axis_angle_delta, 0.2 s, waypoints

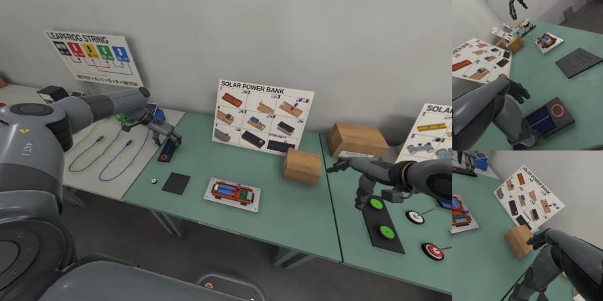R 437 -270 183, 0 0 -100, 94 34 0, 96, tips 17 -13 122, 29 106 123, 6 107 125, -18 107 121. L 598 401 50, 0 -1 -100, -16 99 -1, 74, tips 17 -2 124, 28 -92 125, 6 -92 125, -13 -40 67. Base. Camera 128 17 597, 66 14 -74, 21 -98 0

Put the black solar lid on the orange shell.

right position: 0.0 0.0 0.0; thumb: 0.0 0.0 0.0
left position: 0.4 1.0 -1.0; rotation: 0.09 0.04 -1.00 4.0; gripper: 7.3; thumb: 0.0 0.0 0.0; index: 0.0 0.0 0.0; middle: 0.0 0.0 0.0; ring: 0.0 0.0 0.0
base: 0.1 0.0 0.0
